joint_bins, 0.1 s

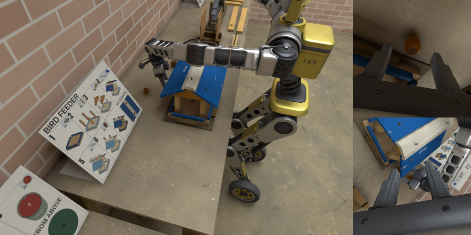R joints 96 49 -65 113 -58 73 -110, 367 -56 364, 0 70 -71, 0 71 70, 40. L joints 89 11 -115 42 -61 83 46, 551 127 61, -23 -8 -97, 33 -94 0, 60. Torso joints 380. Base. Camera 135 1004 794, 26 -64 -72, -93 -37 0

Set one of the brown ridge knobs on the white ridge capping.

128 128 128 128 128 128 128 92 126 128 128 128 127 127 127 140 128 128 128 128
